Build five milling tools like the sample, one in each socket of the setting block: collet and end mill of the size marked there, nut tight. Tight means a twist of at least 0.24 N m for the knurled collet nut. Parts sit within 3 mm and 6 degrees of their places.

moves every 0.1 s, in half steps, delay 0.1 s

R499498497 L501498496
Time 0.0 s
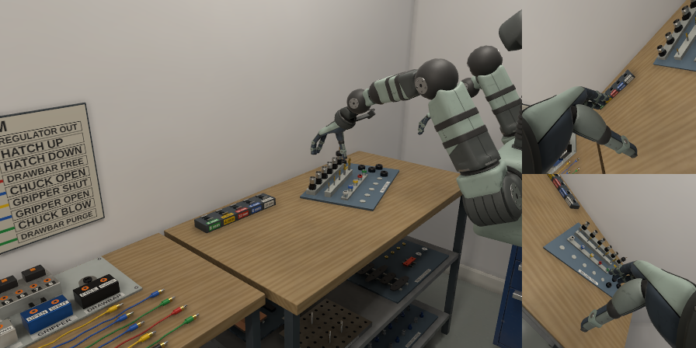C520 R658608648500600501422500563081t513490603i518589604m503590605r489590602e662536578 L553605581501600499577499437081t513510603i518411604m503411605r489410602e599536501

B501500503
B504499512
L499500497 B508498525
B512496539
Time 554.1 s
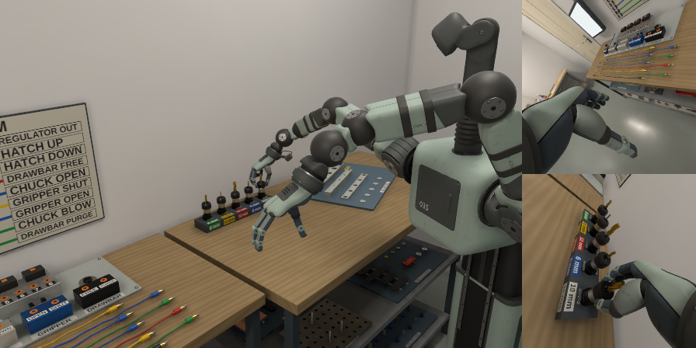C520 R497655650500600500400500491026t510520604i521559605m505558604r492534552e562577612 L509605446501600500594499533081t513510603i518411604m503411605r489410602e601536443

R503496498501614497500t505511498i498494499m500496499r500500498
R503496498501618497500t504509499i499495499m500496499r500500498
R503496498503616498500t503506499i499496499m500498499r500501498
R502496499503618498500t502504499i499497499m500499499
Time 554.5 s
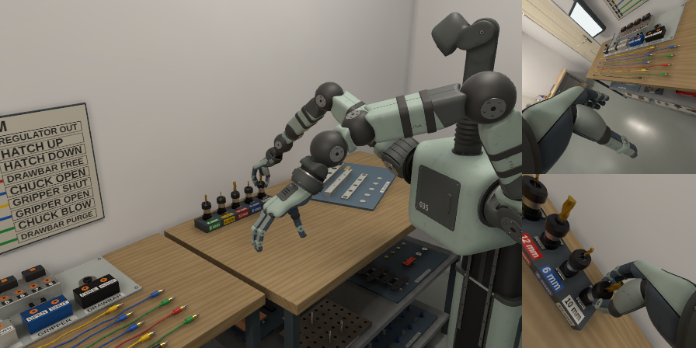C520 R497655650500600500425500567027t513519605i520560606m505559605r492534549e554562596 L509605446501600500594499533081t513510603i518411604m503411605r489410602e601536443

R502496499501618497500t501503499
R499496498502620499500t501503499i500498499m500499500r500500501
R500498500502618499500t502507499i500496500r500500502
R500498500502612499500t503513497i500495499m500496499r500500501
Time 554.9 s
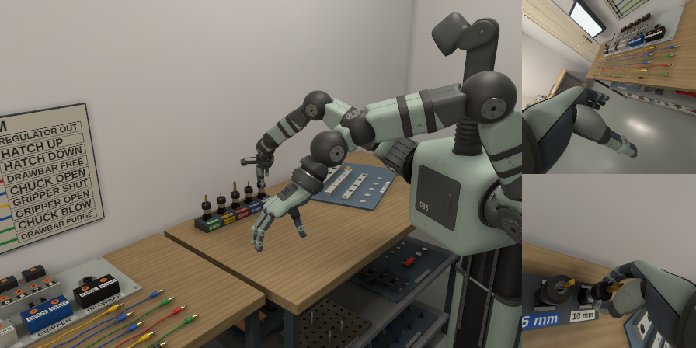C520 R496655650501600500499500600029t512518604i520559605m505559605r492535549e543566585 L509605446501600500594499533081t513510603i518411604m503411605r489410602e601536443

R502498499500598500500t504519495i499491498m500493497r500501499
R502500499500582500500t503515496i499493498m500494498
R502498499500556500500t501506499i500498499m500498499r500500499
R503498498500530500500t501499500i500501500m500501500r500499501
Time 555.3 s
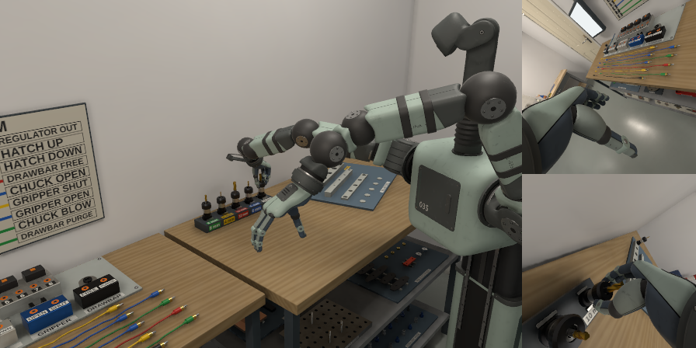C520 R496655650501600500560499580027t511519604i520559605m505558604r492536548e535587582 L509605446501600500594499533081t513510603i518411604m503411605r489410602e601536443

R503498498498512501500t501499500
Rt502499500i500501500m500501500
Rt502499500i500502500m500502500
Rt501498500i500503500m500503500
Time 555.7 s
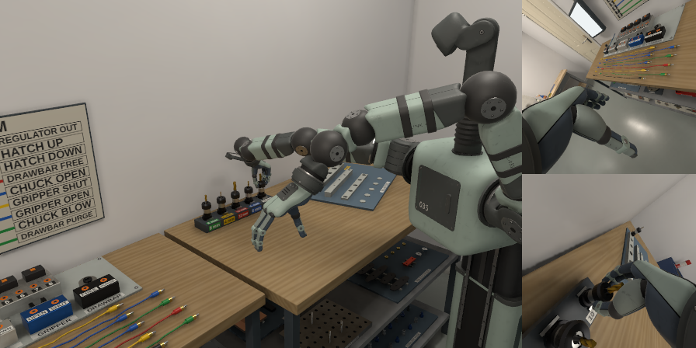C520 R496655650501600500566499575031t512516604i520560605m505560605r492535549e535595584 L509605446501600500594499533081t513510603i518411604m503411605r489410602e601536443

R505498497t500495500i500506500m500506500r500500501
Rt500496500r500499504
Rr500499504
R505498497500498500500r500499504
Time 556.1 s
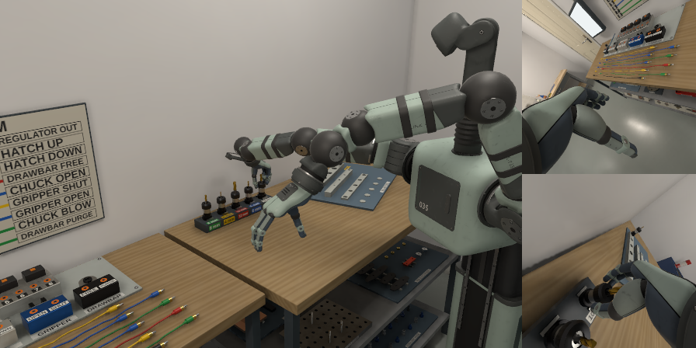C520 R496655650501600500566500575041t512513604i520566605m505566605r492534552e535595584 L509605446501600500594499533081t513510603i518411604m503411605r489410602e601536443

R503498498501478502500
R503496498501448502500
R504494495500422500500r500500501
R506496494500404500500e536390508
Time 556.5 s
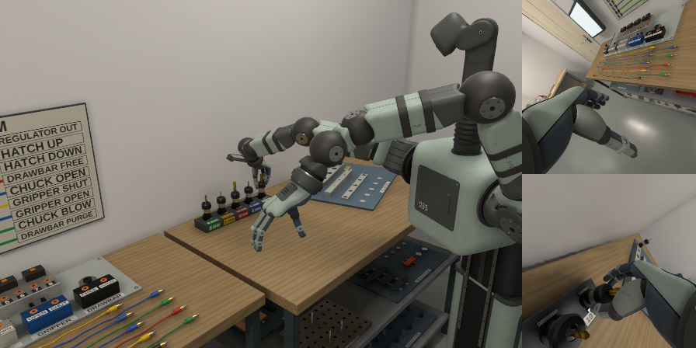C520 R496655650501600500547500588042t512512604i520566605m505567605r492533555e535586583 L508605446501600500594499533081t513510603i518411604m503411605r489410602e601536443

R505498497498394501500e548402517
R505498497498388501500
R503500498499382503500
R504500500499382503500
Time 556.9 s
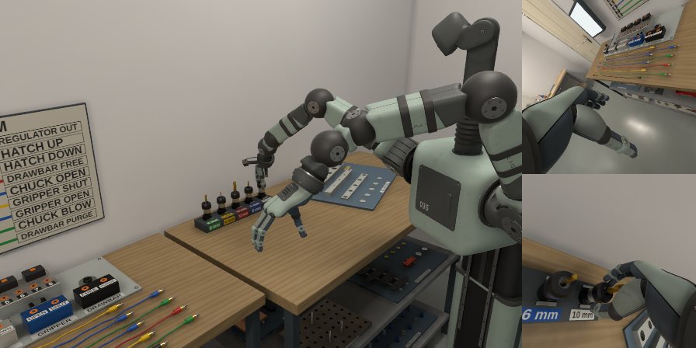C520 R496655650501600500471500596042t512512604i520566605m505567605r492533555e545565586 L509605446501600500594499533081t513510603i518411604m503411605r489410602e601536443

R504498500499380503500
R504498500499380503500
R503498501499380503500
R501500502499380503500
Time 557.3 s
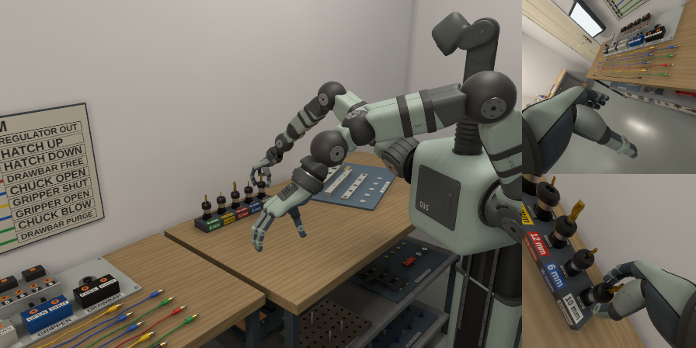C520 R497655649500600501409500541042t512512604i520566605m505567605r492533555e556562599 L509605446501600500594499533081t513510603i518411604m503411605r489410602e601536443

R503500501498386501500t500504500i500497500m500497500
R506502501500402500500t500505500i500495500m500496500
R508500502502422499500i500495500m500496500
R508498502503444501500t500499500i500495500m500496500e521588534
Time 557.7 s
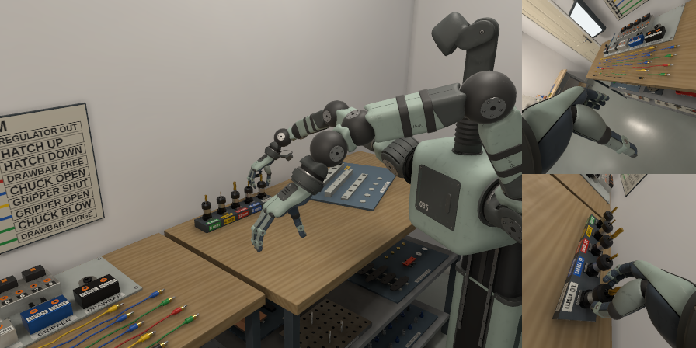C520 R496656649500600500406500467036t512515604i520563605m505564605r492533555e563580614 L509605446501600500594499533081t513510603i518411604m503411605r489410602e601536443

R508496502501470502500m500496500
R505496497498502501500t501507500i500497500m500498500
R504496495499532498500t502521496i499492498m500493498r500500498
R504496495499556498500t503532489i498485496m499487495
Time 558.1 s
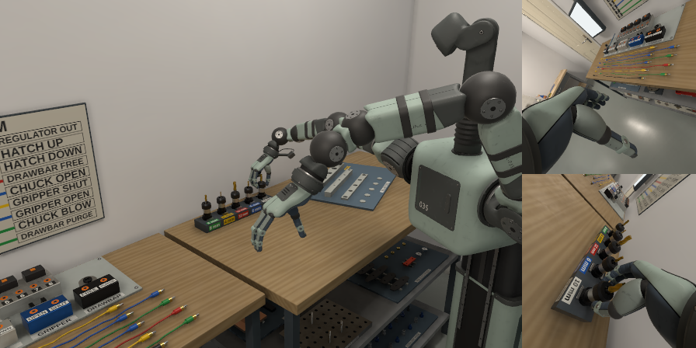C520 R497656650500600500411500455030t513517604i520559605m505560605r492533555e566591618 L508605446501600500594499533081t513510603i518411604m503411605r489410602e601536443

R503494498500574500500t503528490m499489496r500500497
R503494498500592500500t504526491i498485496m499488496
R503494498502604499500t504519494i499489497m500490497r500500498
R503494498502614499500t504513497i499492498m500494499r500500498
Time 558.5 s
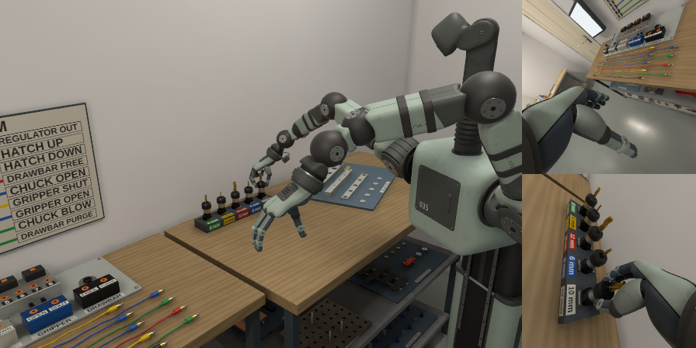C520 R497656650500600499401500510026t511520604i520559605m504559604r492533552e560572608 L509605446501600500594499533081t513510603i518411604m503411605r489410602e601536443

R503494498503616498500t503511498i499493499m500495499r500500498
R502494499503618498500t503508499i499494499m500496499r500500498
R502496499502618499500t502506499i499495499m500497499r500500498
R502496499502620499500t502504499i499496499m500498499r500501499
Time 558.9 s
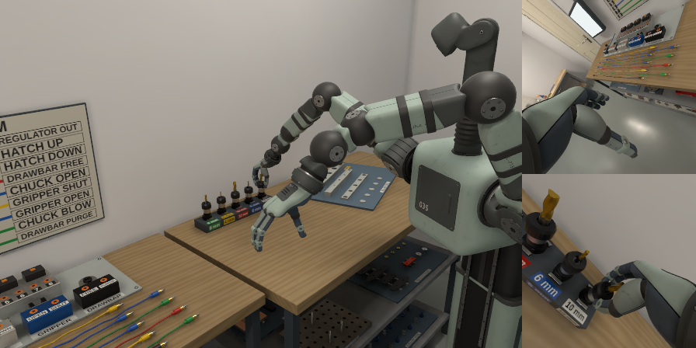C520 R497655650501600500440500580028t512519605i520559605m505559605r492533550e552561592 L509605446501600500594499533081t513510603i518411604m503411605r489410602e601536443

R500496500502620499500t501503499i499497499m500499499
R500496500502618499500i499498500r500501501
R499496498500612500500t502507499i499497500
R500496500500600500500t503512498i499495499m500497500
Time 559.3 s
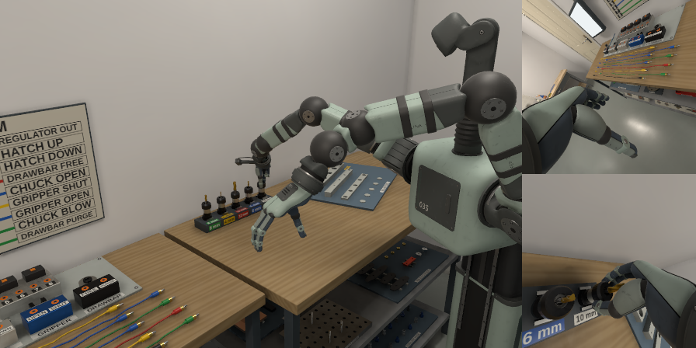C520 R496655650501600501519499598029t512517604i520559605m505559604r492535549e541570583 L509605446501600500594499533081t513510603i518411604m503411605r489410602e601536443

R502498499500582500500t503514497i500494498m500495499
R503500498500554500500t501505499i500498499m500497499
R505498497498530501500t499498500i500501500m500500499
R505498497498512501500i500502500
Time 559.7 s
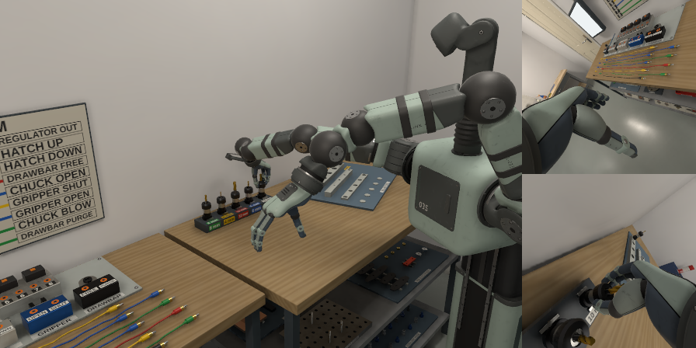C520 R496655650501600501564499577028t512518604i520558605m505560605r492535550e535592583 L508605446501600500594499533081t513510603i518411604m503411605r489410602e601536443

Rt500498500m500501500
Rt500498500i500502500m500501500
Rt500497500i500503500m500502500
Rt501496500i500506500m500505500r500500501
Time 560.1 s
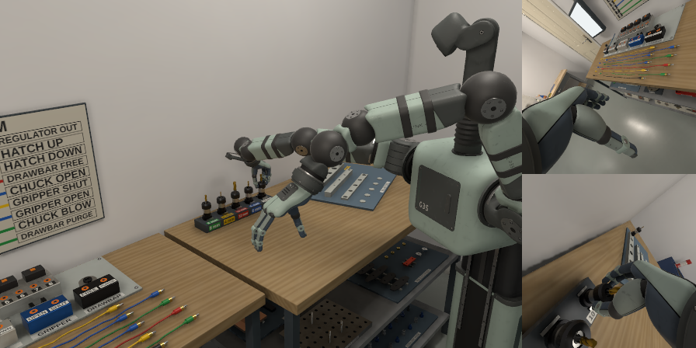C520 R496655650501600500566500575033t511515604i520560605m505561605r492535550e535595584 L509605446501600500594499533081t513510603i518411604m503411605r489410602e601536443

Ri500506500m500505500r500499503
Rr500499504
R506498499500488500500i500501500r500499504
R506498499500460500500
